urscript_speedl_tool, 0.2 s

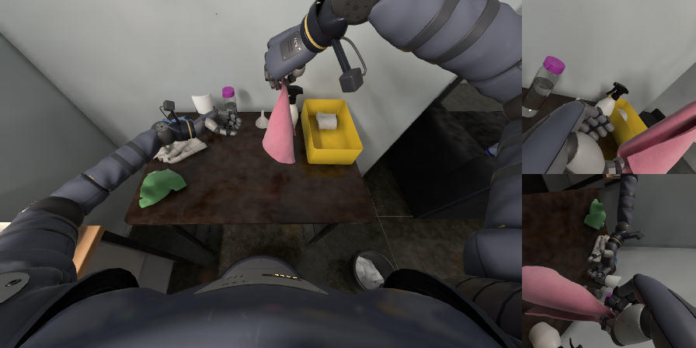R 60 240 424, 15 75 64, -97 25 -6, 0, tips 17 43 122, 21 58 125, 4 54 124, -12 52 122, -28 54 110. L -86 414 455, 95 24 -20, -21 0 -98, 40, tips 15 -19 124, 21 -74 125, 4 -75 125, -13 -75 122, -27 -77 109. Base. Head 0 57. Camera 1300, 0 84 54, 100 0 0

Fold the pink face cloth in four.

speedl(in_tool([0.000, 0.000, 0.000, 0.00, 0.00, 0.00]), a=5) # right
rq_move(255) # right
set_thumb([0.000, 0.000, 0.000]) # right
set_index([0.000, 0.000, 0.000]) # right
set_middle([0.000, 0.000, 0.000]) # right
set_ring([0.000, 0.000, 0.000]) # right
set_little([0.000, 0.000, 0.000]) # right
speedl(in_tool([0.000, 0.000, 0.000, 0.00, 0.00, 0.00]), a=5) # left
rq_move(148) # left
set_thumb([0.000, 0.000, 0.000]) # left
set_index([0.000, 0.000, 0.000]) # left
set_middle([0.000, 0.000, 0.000]) # left
set_ring([0.000, 0.000, 0.000]) # left
set_little([0.000, 0.000, 0.000]) # left
set_base([0.000, 0.000, 0.00])
set_head([0.00, 0.00])
